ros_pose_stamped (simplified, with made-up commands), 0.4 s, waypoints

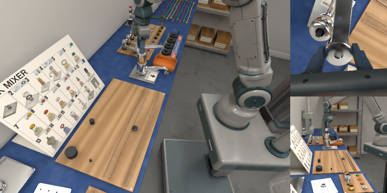R 490 -277 200, 0 0 -100, -24 97 0, 49. Camera 499 431 641, -6 -66 -75, -100 -1 9
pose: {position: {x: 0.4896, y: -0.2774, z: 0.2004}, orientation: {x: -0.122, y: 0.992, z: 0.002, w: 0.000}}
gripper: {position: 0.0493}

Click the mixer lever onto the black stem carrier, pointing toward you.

pose: {position: {x: 0.4794, y: -0.3090, z: 0.2042}, orientation: {x: 0.024, y: 1.000, z: -0.001, w: 0.000}}
gripper: {position: 0.0395}
